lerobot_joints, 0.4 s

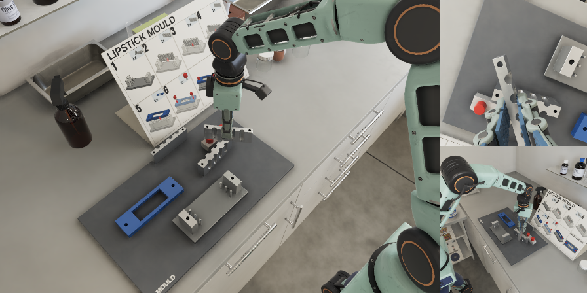R joints 24 34 34 95 -22 57 -25, 547 0 1038, 0 0 -100, -66 75 0, 12. Torso joints 425. Base. Camera 118 411 1785, 43 -39 -81, -67 -75 0
{"j1.pos": 24.4, "j2.pos": 34.4, "j3.pos": 33.7, "j4.pos": 95.1, "j5.pos": -22.0, "j6.pos": 57.2, "j7.pos": -25.0, "grip.pos": 9, "t1.pos": 425.4, "forward.pos": 0.0, "left.pos": 0.0, "turn_left.pos": 0.0}

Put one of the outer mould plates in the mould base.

{"j1.pos": 23.7, "j2.pos": 32.8, "j3.pos": 37.5, "j4.pos": 99.2, "j5.pos": -23.4, "j6.pos": 56.2, "j7.pos": -33.1, "grip.pos": 0, "t1.pos": 425.4, "forward.pos": 0.0, "left.pos": 0.0, "turn_left.pos": 0.0}
